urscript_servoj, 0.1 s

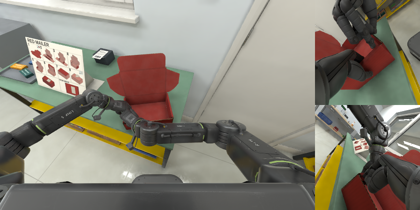R joints 45 15 -88 112 -10 -56 60, 400 157 848, 36 32 -88, 58 66 48, 0, tips 17 37 67, 15 39 104, 5 37 63, -8 34 56, -19 32 50. L joints 38 54 -56 103 -94 55 128, 458 177 801, 9 0 -100, -14 99 -1, 5, tips 12 -32 104, 17 -50 105, 3 -50 104, -10 -52 101, -23 -51 92. Torso joints 701. Base. Head 0 54. Camera 125 1 1362, 58 0 -81, 0 -100 0
servoj([0.7880, 0.2699, -1.5422, 1.9608, -0.1672, -0.9786, 1.0558]) # right
rq_move(255) # right
set_thumb([0.017, 0.037, 0.067]) # right
set_index([0.015, 0.039, 0.104]) # right
set_middle([0.005, 0.037, 0.063]) # right
set_ring([-0.008, 0.034, 0.056]) # right
set_little([-0.019, 0.032, 0.050]) # right
servoj([0.6641, 0.9490, -0.9823, 1.7997, -1.6469, 0.9612, 2.2407]) # left
rq_move(240) # left
set_thumb([0.012, -0.032, 0.104]) # left
set_index([0.017, -0.050, 0.105]) # left
set_middle([0.003, -0.050, 0.104]) # left
set_ring([-0.010, -0.052, 0.101]) # left
set_little([-0.023, -0.051, 0.092]) # left
set_torso([0.701])
set_base([0.000, 0.000, 0.0000])
set_head([-0.0014, 0.9488])

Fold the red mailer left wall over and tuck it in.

servoj([0.7879, 0.2686, -1.5422, 1.9578, -0.1675, -0.9771, 1.0564]) # right
set_thumb([0.017, 0.038, 0.068]) # right
set_index([0.014, 0.044, 0.105]) # right
set_middle([0.005, 0.036, 0.063]) # right
set_ring([-0.008, 0.033, 0.056]) # right
set_little([-0.019, 0.033, 0.051]) # right
servoj([0.6618, 0.9473, -0.9831, 1.7961, -1.6479, 0.9578, 2.2388]) # left
rq_move(238) # left
set_thumb([0.012, -0.031, 0.104]) # left
set_index([0.017, -0.051, 0.105]) # left
set_middle([0.003, -0.051, 0.104]) # left
set_ring([-0.010, -0.053, 0.101]) # left
set_little([-0.023, -0.052, 0.092]) # left
set_base([0.000, 0.000, 0.0001])
set_head([-0.0029, 0.9482])
